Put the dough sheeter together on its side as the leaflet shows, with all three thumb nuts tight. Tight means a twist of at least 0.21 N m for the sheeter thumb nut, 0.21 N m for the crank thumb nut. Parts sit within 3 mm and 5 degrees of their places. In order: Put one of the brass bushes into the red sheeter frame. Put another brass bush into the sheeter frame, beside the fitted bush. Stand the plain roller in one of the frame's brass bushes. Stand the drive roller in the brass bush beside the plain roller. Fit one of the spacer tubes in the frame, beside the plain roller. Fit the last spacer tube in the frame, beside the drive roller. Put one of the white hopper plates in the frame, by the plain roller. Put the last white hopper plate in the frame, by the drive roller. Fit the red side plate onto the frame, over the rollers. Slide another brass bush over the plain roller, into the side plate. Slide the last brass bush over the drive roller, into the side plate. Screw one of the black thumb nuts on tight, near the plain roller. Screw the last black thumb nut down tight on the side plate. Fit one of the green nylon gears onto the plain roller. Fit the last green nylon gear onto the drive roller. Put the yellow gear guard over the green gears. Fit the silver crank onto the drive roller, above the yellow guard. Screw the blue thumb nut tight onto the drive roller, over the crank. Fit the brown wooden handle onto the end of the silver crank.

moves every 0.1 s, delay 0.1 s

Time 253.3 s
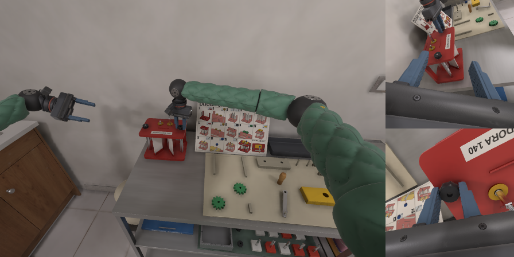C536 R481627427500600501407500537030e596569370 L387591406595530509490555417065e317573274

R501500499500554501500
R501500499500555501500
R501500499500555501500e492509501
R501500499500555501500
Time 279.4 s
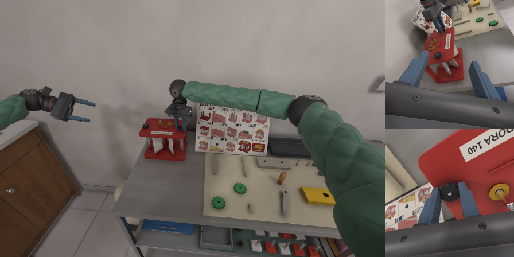C536 R481628426500600501411499545029e596569370 L387591405595530509490555417065e317573274

R501498499500556501500
R501498499500555501500e490508502
R502498499500554500500
R502498499500555500500
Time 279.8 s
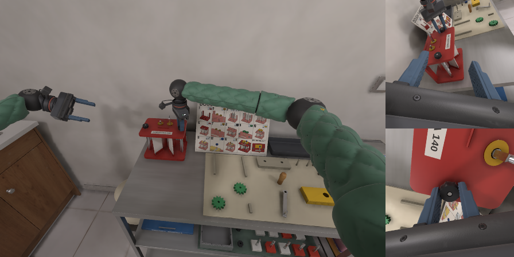C536 R481628426500600501469499595029e596571370 L387591405595530509490555417065e317573274

R501498499500555501500e490509502
R501498499500555501500
R501498499500556501500e490508502
R501498499500556501500
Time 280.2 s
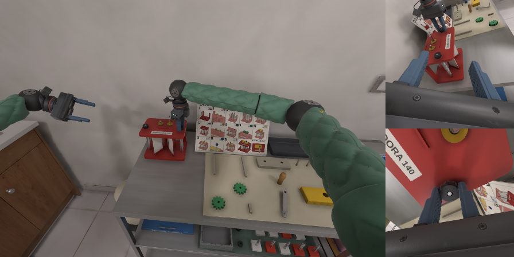C536 R481628426500600501546499589028e596574370 L387591406595530509490555417065e317573274

R501498499500555501500e492508501
R501498500500555501500
R501498500501555501500
R501498500501556501500e493510500
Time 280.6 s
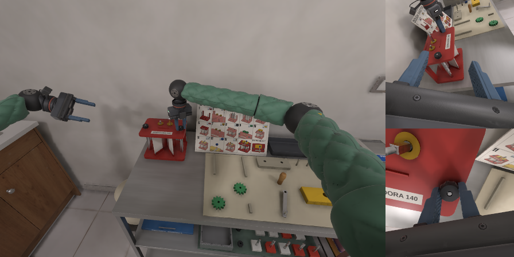C536 R481628426501600500595499530028e595576369 L387591406595530509490555417065e317573274

R501498500501554502500
R501498500501554502500
R501498500501555501500e492511500
R501498500501556501500
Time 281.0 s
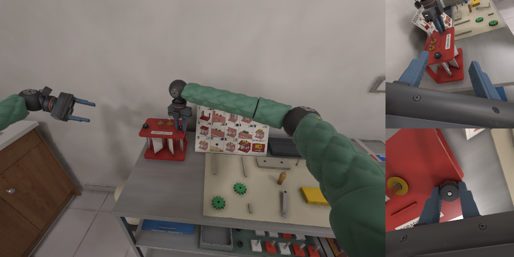C536 R481628426501600500588500453028e594580369 L387591406595530509490555417065e317573275

R501498500501556501500e492510500
R502497500501556501500
R502497500501552501500e493508500
R501498499500481500500
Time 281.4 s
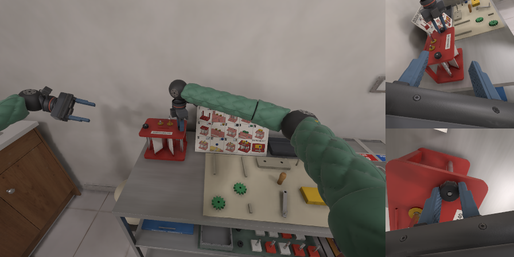C536 R481628427500600500530500405028e594583368 L387591406595530509490555417065e317573274

hold
hold
R501499499
hold
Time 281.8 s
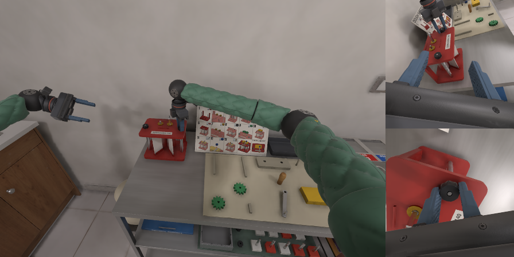C536 R481628427501600500545500411029e594582369 L387591406595530509490555417065e317573275

R501499499500503500500 L502498499
R501499499500508500500
R501499499500512500500
R501499499500514500500
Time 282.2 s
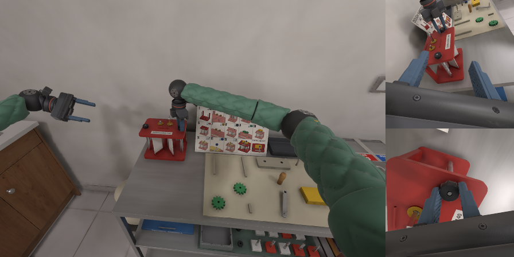C536 R481628427501600500540500408029e594583369 L387591406595530509490555417065e317574275

R501499499500515500500
R501499499500517500500
R501499499500514500500
hold
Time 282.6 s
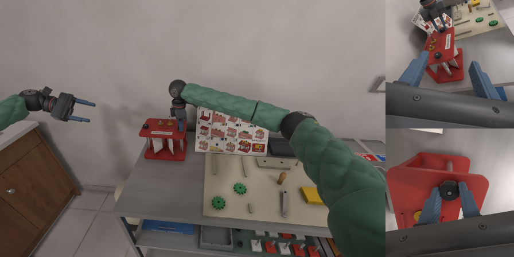C536 R481628427501600500522499402029e593584369 L387591406595530509490555417065e317573275

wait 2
R502499499500502500500
R502499499500502500514
R502499499500502500513
hold
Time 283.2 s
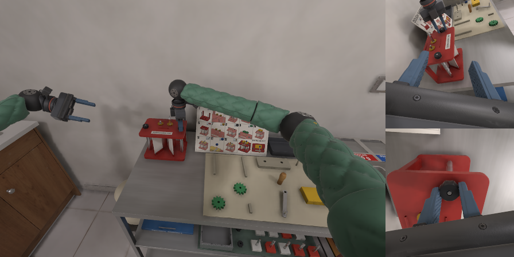C536 R481628427501600500517500401029e593584368 L387591406595530509490555417065e317573274

hold
R501498499
hold
hold
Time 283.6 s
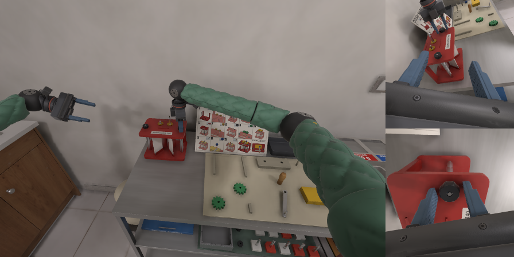C536 R481628427501600500515499401042e593584368 L387591406595530509490555417065e317573274

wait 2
R502486498
R503473496500498500536
R508461488501490500500
R514459476500481501500
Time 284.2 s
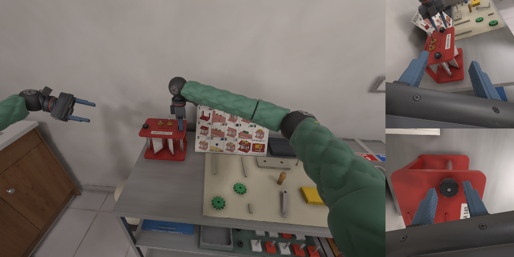C536 R481623426501600500516500401050e593582369 L387591405595530509490555417065e317573274

R521467465500471501500e523488495
R525482457500464500500e527492492
R528496454500460500500e529498489
R528506455499460500500e529503487
